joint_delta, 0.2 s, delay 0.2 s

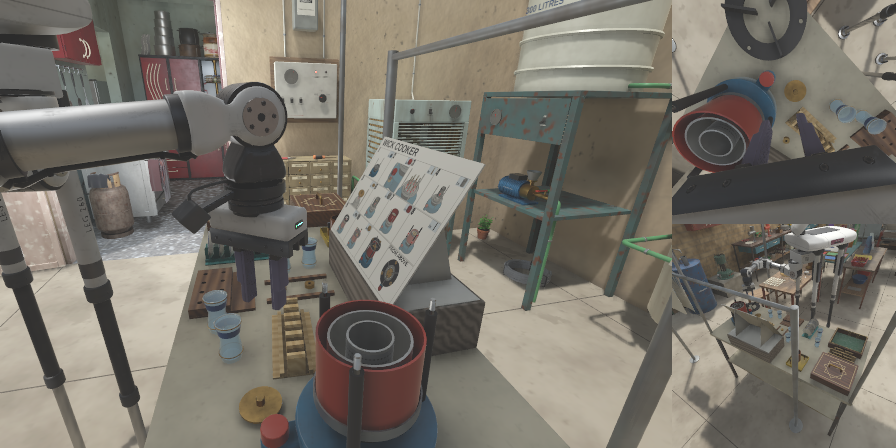R joints 63 96 -82 110 -82 95 -34, 700 -63 229, 1 0 -100, -99 14 -1, 35. Torso joints 688. Base. Camera 885 -407 471, -24 91 -35, 97 26 2

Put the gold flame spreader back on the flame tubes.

R528441409577415437540500 B500500500
